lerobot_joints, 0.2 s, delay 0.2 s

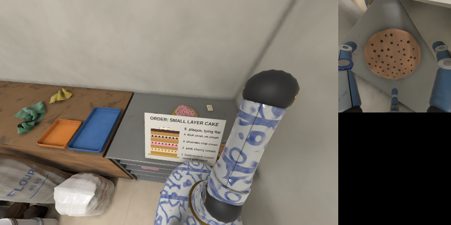R joints 7 28 -30 132 34 28 -84, 340 -179 49, 0 3 -100, 95 32 1, 142, tips 0 -92 141, 80 46 141, -79 46 140. Torso joints 593. Base. Camera 16 159 752, 63 7 -77, 11 -99 0
{"j1.pos": 6.6, "j2.pos": 28.4, "j3.pos": -30.5, "j4.pos": 131.8, "j5.pos": 34.0, "j6.pos": 28.4, "j7.pos": -83.6, "grip.pos": 100, "thumb_x.pos": 0.0, "thumb_y.pos": -91.9, "thumb_z.pos": 140.6, "index_x.pos": 79.8, "index_y.pos": 45.8, "index_z.pos": 140.9, "middle_x.pos": -79.4, "middle_y.pos": 46.1, "middle_z.pos": 140.4, "t1.pos": 593.3, "forward.pos": 0.0, "left.pos": 0.0, "turn_left.pos": 0.0}

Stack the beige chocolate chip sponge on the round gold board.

{"j1.pos": 11.9, "j2.pos": 32.8, "j3.pos": -24.2, "j4.pos": 132.1, "j5.pos": 39.4, "j6.pos": 23.0, "j7.pos": -88.5, "grip.pos": 100, "thumb_x.pos": 0.0, "thumb_y.pos": -92.3, "thumb_z.pos": 140.2, "index_x.pos": 80.2, "index_y.pos": 45.9, "index_z.pos": 140.8, "middle_x.pos": -79.3, "middle_y.pos": 46.2, "middle_z.pos": 140.8, "t1.pos": 593.3, "forward.pos": 0.1, "left.pos": 0.0, "turn_left.pos": 0.0}
